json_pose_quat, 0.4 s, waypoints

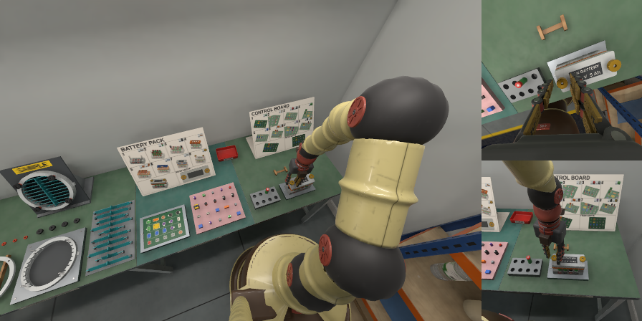R 447 -101 121, 0 0 -100, -3 -100 0, 39. Base. Camera 47 187 934, 55 -3 -83, -5 -100 0
{"arm": {"position": [0.447, -0.101, 0.121], "rotation": [0.000, -1.000, 0.015, -0.001], "gripper": 0.039}, "base": [0.000, 0.000, 0.000]}

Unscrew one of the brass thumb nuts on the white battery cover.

{"arm": {"position": [0.448, -0.101, 0.120], "rotation": [0.000, -1.000, 0.007, 0.000], "gripper": 0.015}}
